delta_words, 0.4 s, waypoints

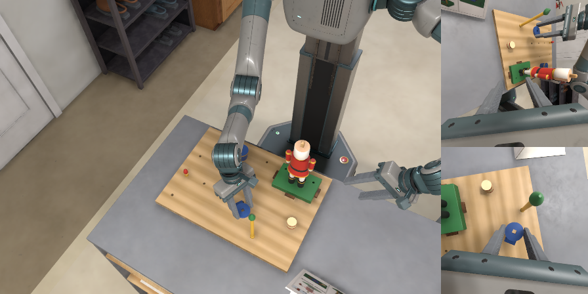R -14 1167 563, 15 97 -18, -76 -1 -65, 49. L 329 1058 567, -55 77 33, -66 -64 39, 61. Base. Camera 2101, -6 82 57, 100 7 0

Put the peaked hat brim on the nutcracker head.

R right 65 up 143 away 45 cw 26 tipleft 2 close 10 L right 0 B500500500
